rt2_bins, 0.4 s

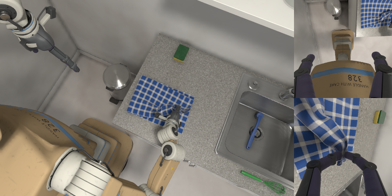R 418 -435 986, 67 1 -74, 74 -1 67, 3, tips 0 -10 144, 0 10 144. L 284 -15 1413, 0 0 -100, 0 -100 0, 126, tips 0 75 146, 0 -74 147. Camera 141 -389 1956, 27 12 -96, 43 -90 1

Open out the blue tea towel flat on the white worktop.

0 128 129 128 128 128 128 255 128 128 128 128 128 128 128 128 128 128 128 128 0 128 128 128 128 128 128
